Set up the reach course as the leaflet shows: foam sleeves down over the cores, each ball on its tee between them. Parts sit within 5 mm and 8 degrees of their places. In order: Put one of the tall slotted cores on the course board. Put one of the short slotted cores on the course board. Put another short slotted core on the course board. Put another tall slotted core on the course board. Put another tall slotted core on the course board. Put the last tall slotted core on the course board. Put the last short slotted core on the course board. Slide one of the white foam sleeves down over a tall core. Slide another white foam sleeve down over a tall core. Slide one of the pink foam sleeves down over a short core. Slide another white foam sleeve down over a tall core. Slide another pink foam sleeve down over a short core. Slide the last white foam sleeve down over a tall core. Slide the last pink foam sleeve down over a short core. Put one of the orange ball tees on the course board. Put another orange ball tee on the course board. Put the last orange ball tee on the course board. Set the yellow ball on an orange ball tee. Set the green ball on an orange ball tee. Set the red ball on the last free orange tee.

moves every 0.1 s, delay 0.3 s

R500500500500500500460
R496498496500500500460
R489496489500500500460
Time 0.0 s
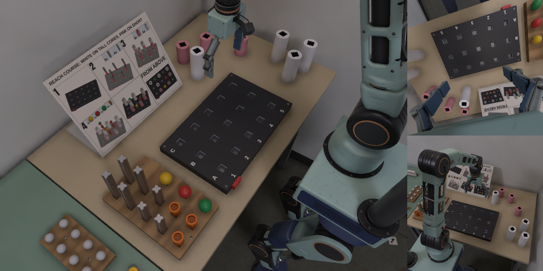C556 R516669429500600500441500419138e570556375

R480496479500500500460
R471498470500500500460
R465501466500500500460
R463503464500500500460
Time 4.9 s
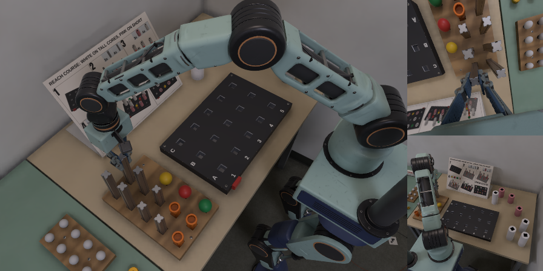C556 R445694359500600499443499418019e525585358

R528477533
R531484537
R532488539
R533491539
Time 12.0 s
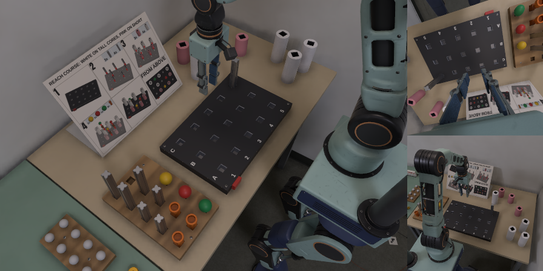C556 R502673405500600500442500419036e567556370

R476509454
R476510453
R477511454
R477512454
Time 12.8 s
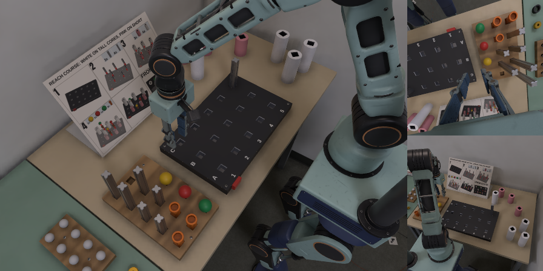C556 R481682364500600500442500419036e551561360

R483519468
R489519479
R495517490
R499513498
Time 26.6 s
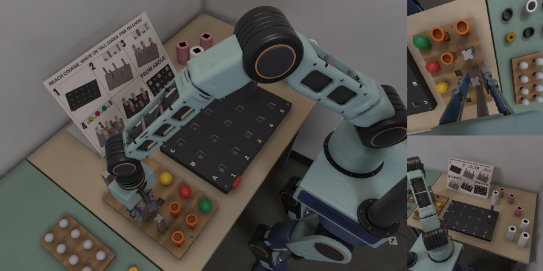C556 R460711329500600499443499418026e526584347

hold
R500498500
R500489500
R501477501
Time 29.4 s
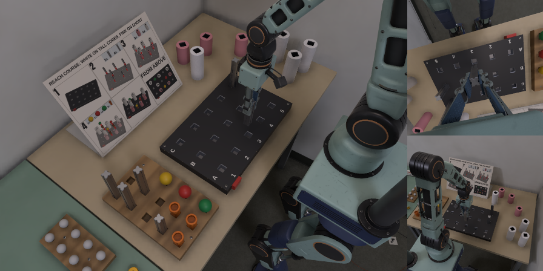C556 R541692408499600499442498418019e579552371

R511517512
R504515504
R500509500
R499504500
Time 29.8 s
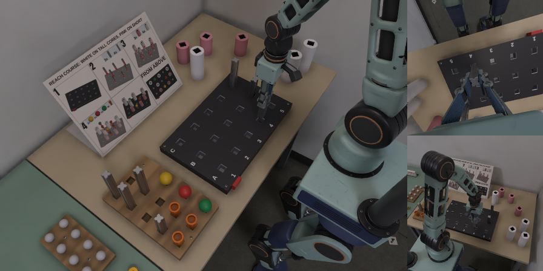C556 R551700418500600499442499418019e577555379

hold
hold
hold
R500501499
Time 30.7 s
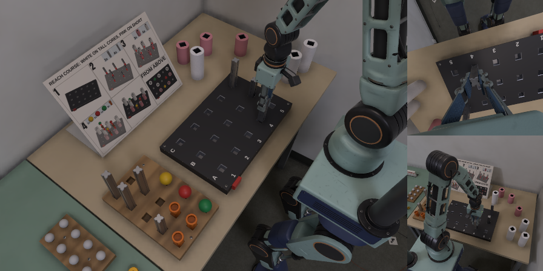C556 R551704418499600500442500418019e574556382

R500505500
R500506500
R500506500
R500505500
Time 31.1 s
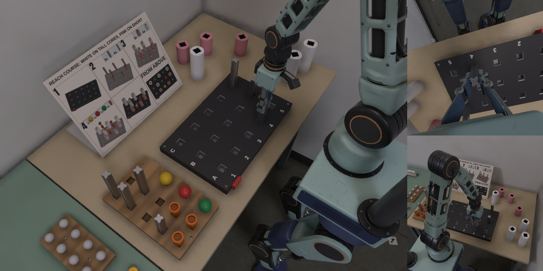C556 R551706417499600501442500418019e573557384

R500505500
R500505500
R500506500
R500505500
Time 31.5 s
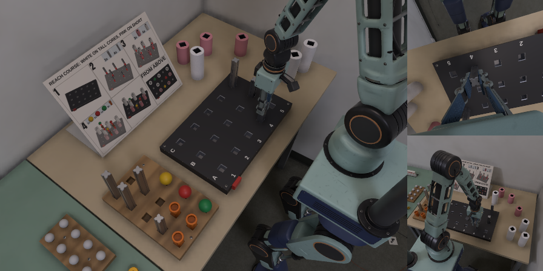C556 R551708418499600501442500418019e572558386

R500503500
R500500500
hold
hold
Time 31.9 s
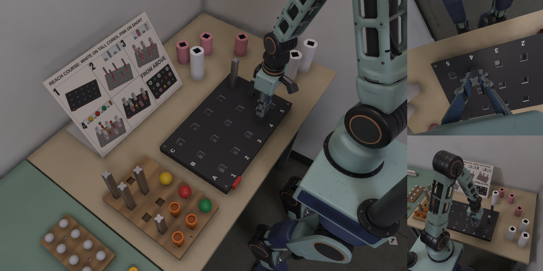C556 R551710418499600501442500418019e571559387

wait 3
R500500500500500500515
R500500500500500500511
hold
hold
R500497500
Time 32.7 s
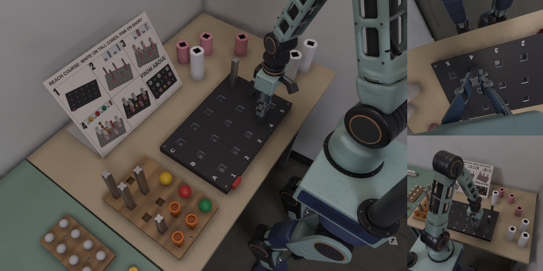C556 R551710418499600501442500418026e571559387

R500488499
R500476499
R499462499
R495455497
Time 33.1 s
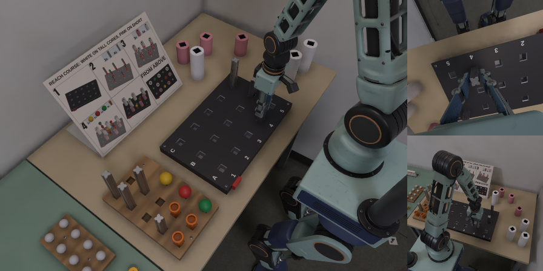C556 R551708417499600501442500418030e572558385

R485457489
R474464481499500499500
R465472476
R461480473499500500506
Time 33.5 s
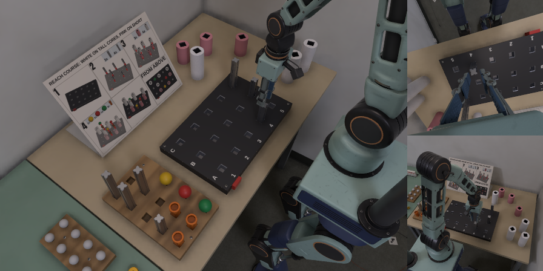C556 R548690415499600501442500418030e582551370

R459486471499500500500
R458489470
R458492470
R458494470
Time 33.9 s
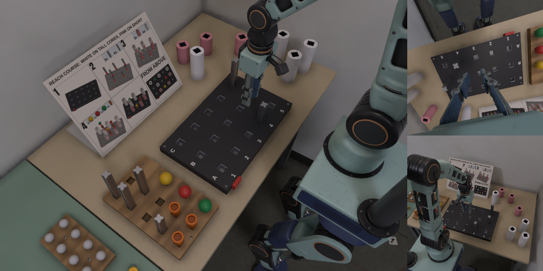C556 R532680404500600501442500418036e584550364

R458496470
R458497469
R458498470
R459499470
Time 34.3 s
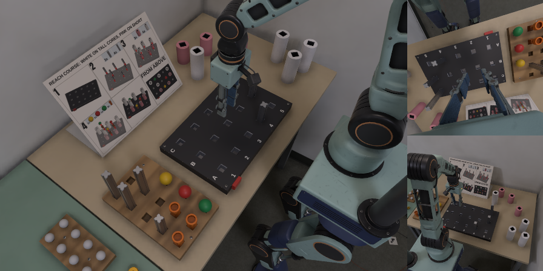C556 R513677390500600500442500419036e576552364

R459500470
R459501470
R458502470
R458502470
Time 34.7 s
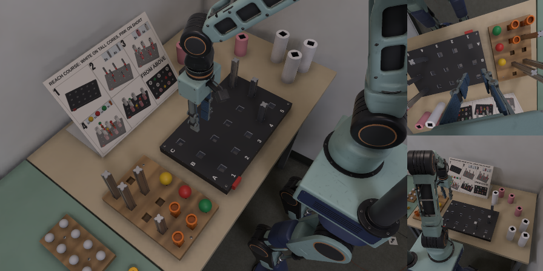C556 R495676377500600500442500419036e565555364

R458503470
R458504470
R459506471
R461507472
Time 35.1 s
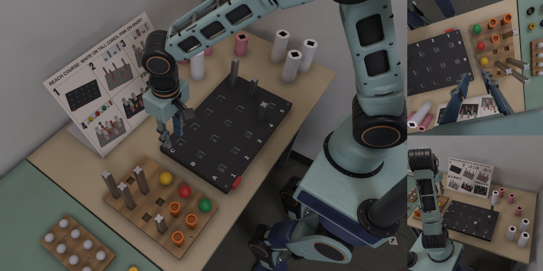C556 R476677363500600500442500419036e551562362

R470508478
R480509485
R490511493499500501500
R497511499
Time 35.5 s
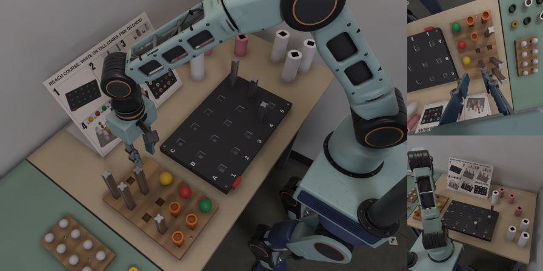C556 R459680352501600500442500419036e538571359

R500507501
R501503501
hold
hold
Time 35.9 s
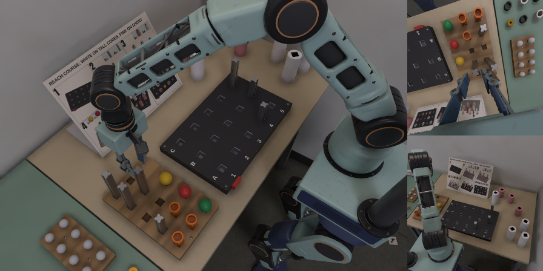C556 R457685350500600499442499419036e535574358

R500508500
R499516500501499500500
R499525500
R500529500
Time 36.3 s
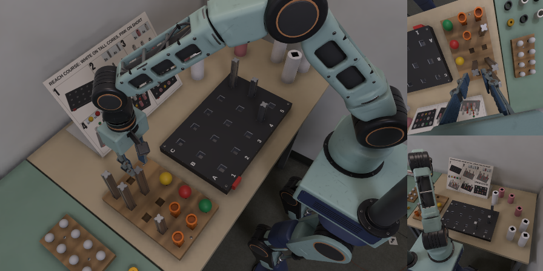C556 R457686350500600499442499419036e534574358

R500526501
R500517500
R501509500
hold
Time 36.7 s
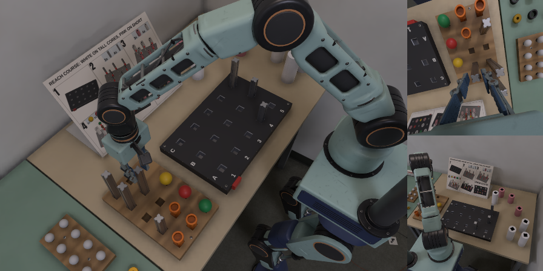C556 R457697350500600500443500418036e530579358

R500500500
R500500500500500500464
hold
hold
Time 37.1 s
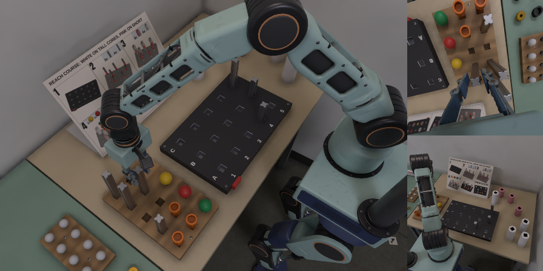C556 R457700350500600500443500418036e529579358

hold
hold
hold
R500497500
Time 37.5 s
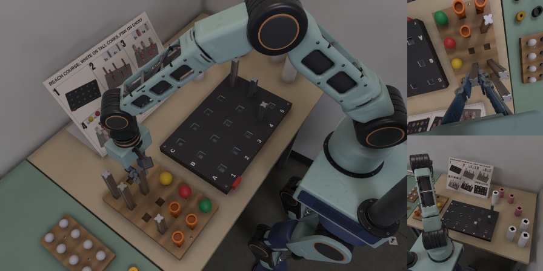C556 R457700350500600500443500418019e529580358

R500488500
R500476500
R503463504
R507456511
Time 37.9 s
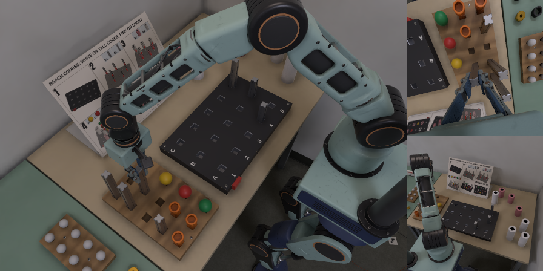C556 R457698350500600500443500418019e530579358

R515460523
R522469533
R526479540
R528487544
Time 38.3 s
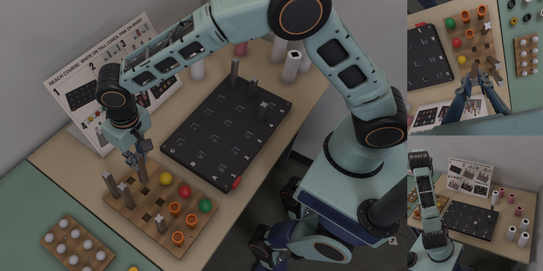C556 R460681355499600500443500418019e539570360

R528493545
R529497546500501499500
R529500545
R528502544500500499500
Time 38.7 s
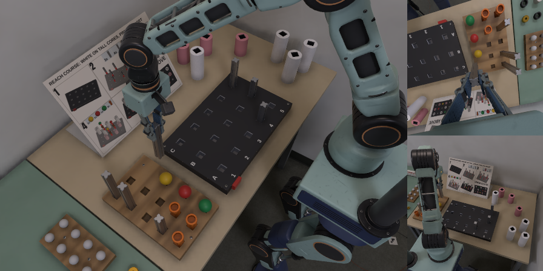C556 R472674374499600500443499418019e550563366

R529504545
R529507545
R528508545
R528510544
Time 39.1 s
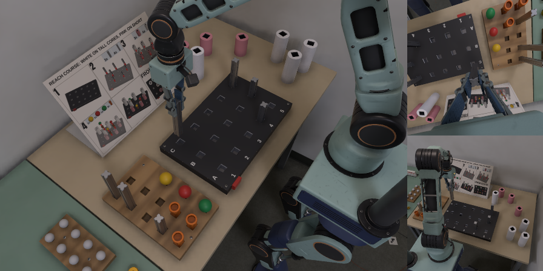C556 R485675394500600499442499418019e558560372

R528513543
R527516542
R522519535
R517521526
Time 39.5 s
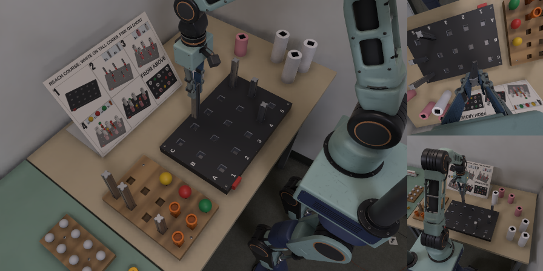C556 R498679414500600499442499418019e561560378

R509519514
R503515505
R500510500
hold
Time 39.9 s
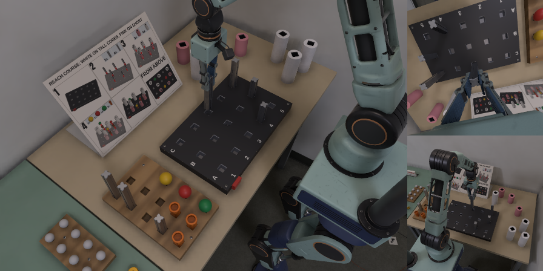C556 R505688426500600499442499418019e560563385

R500501500
R500500500
hold
hold
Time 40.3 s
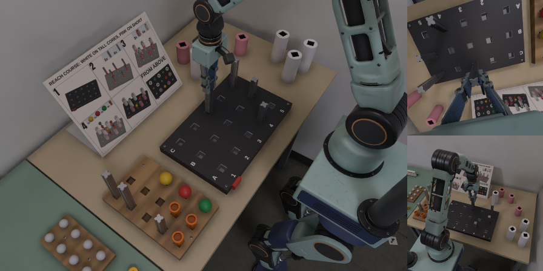C556 R506691426500600500442500418019e559564386

R500501500
R500503500
R500504500501500501500
R500505500
R500505499
R500505500
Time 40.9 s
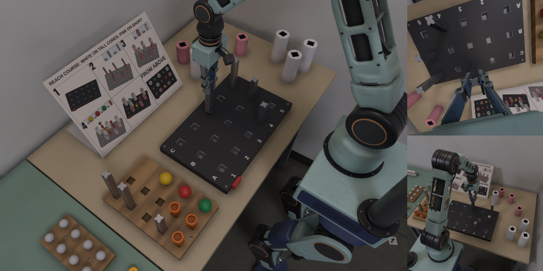C556 R505692426500600500442500418019e559564386

R500505500
R500505500
R500505500
R500506500
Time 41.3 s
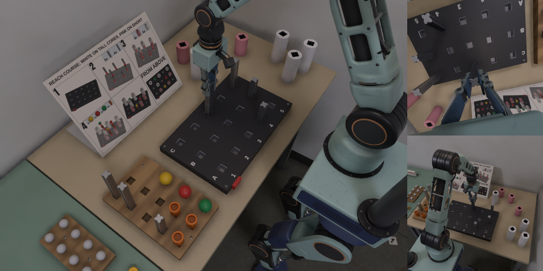C556 R505694426499600500442500418019e558564387

R500506500499500500500
R500506500
R500505499
R500505499
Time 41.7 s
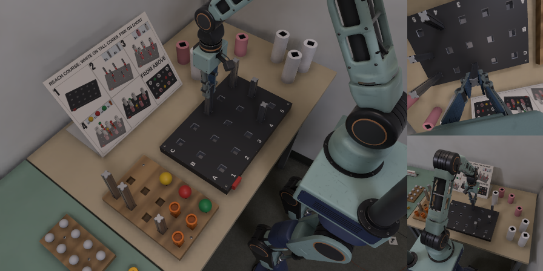C556 R506697426499600500442500418019e557566388

R500504499
R500503500
hold
hold
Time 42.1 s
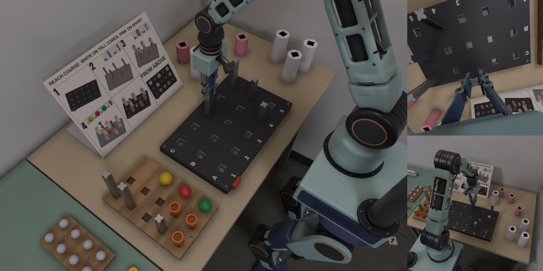C556 R506699426499600500442500418019e556566389

R500501499500500500514
R500501499500500500511
hold
R500501500
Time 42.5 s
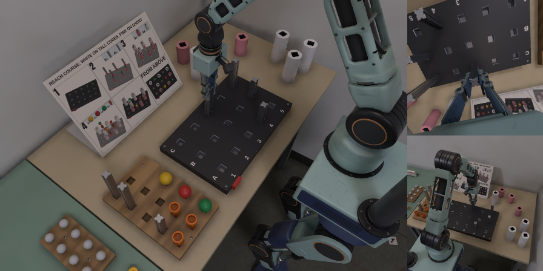C556 R505699426499600500442500418019e556566389

hold
hold
R500497500
R500487500
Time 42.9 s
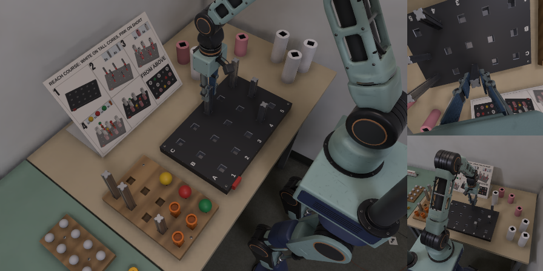C556 R505700426499600500442500418030e556567389

R500475500
R500461499
R497454495
R490456485
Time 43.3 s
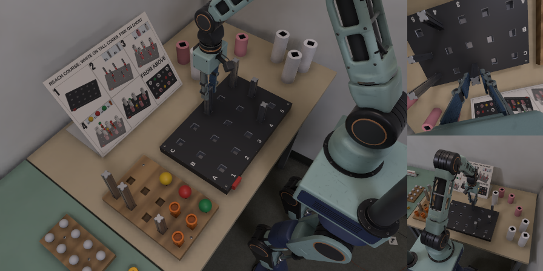C556 R505694426499600500442500418030e558564387

R483463473
R477473465
R474482460499500499506
R472489458
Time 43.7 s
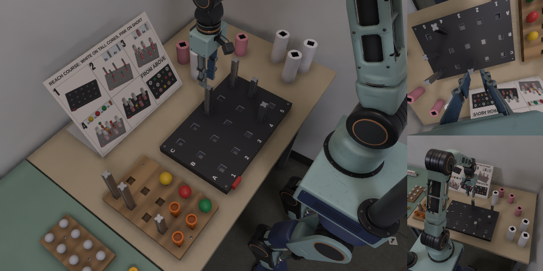C556 R501675419499600500442500418030e565558378

R471493457
R472495456
R472498456
R472500457
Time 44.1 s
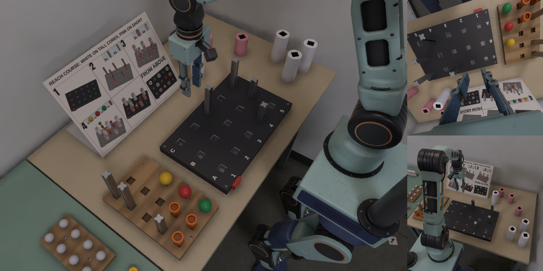C556 R489669401500600500442500418036e562558372

R471502457
R471503456
R472504457
R472506456
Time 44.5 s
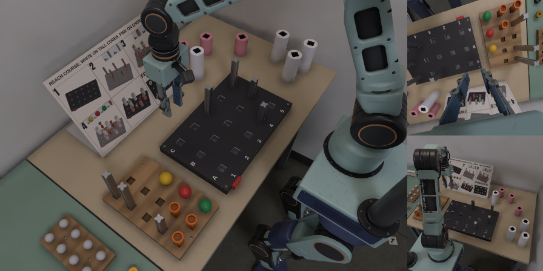C556 R477669381500600500442500418036e555560368

R472508457
R472509457
R472510457
R473512458
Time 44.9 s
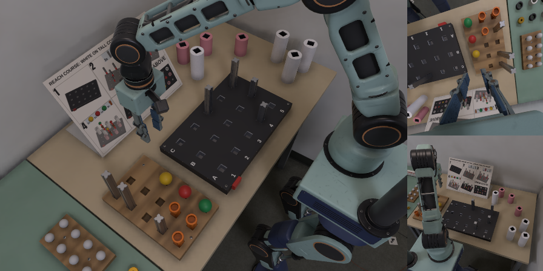C556 R464671362500600500442500418036e545566362

R475515460
R479518468
R485519478
R493517490
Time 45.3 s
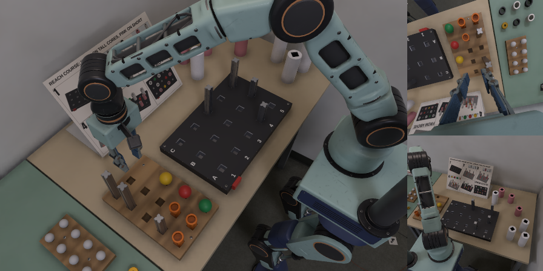C556 R452677344501600500442500418036e533575355

R499513498
R500508501
hold
R500501500
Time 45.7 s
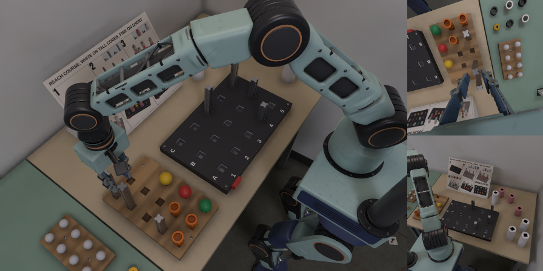C556 R448684338500600500442500418036e528580352

hold
hold
R499507500
R499516501
R499525501
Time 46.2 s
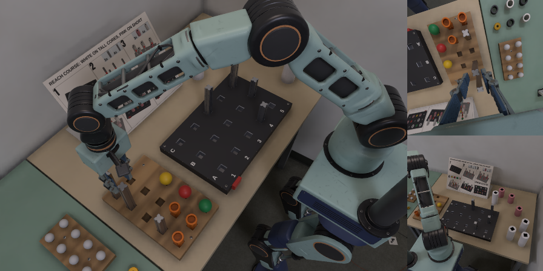C556 R448685338500600499442499418036e528580352

R500528501
R501525500500499500500
R500518500
R500509500
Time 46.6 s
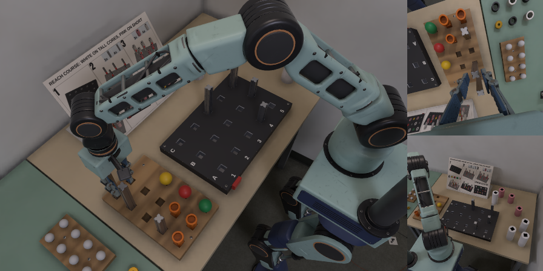C556 R448693338500600499442499418036e525584352

hold
hold
R500500500500500500464
hold
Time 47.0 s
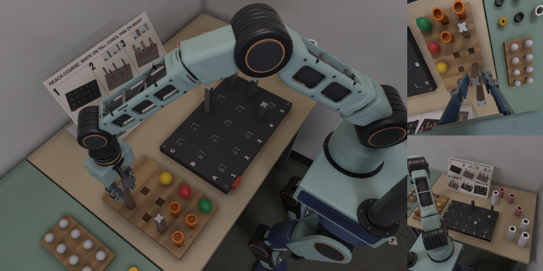C556 R448700338500600499443499418036e524586352

hold
hold
hold
hold
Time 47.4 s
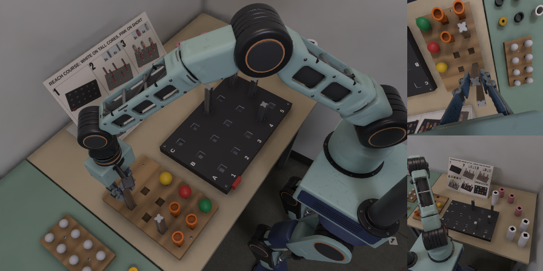C556 R448700338500600499443499418020e524586352

R500498500
R500489500
R500477501
R503463503
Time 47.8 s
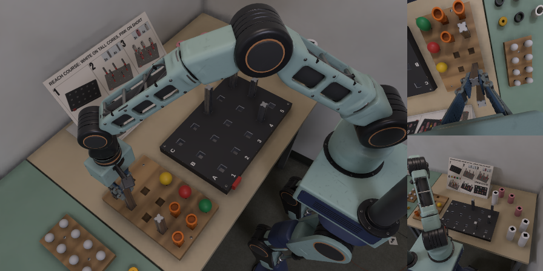C556 R448699338500600499443499418019e524586352

R508456507
R518460516
R528469525
R534478532
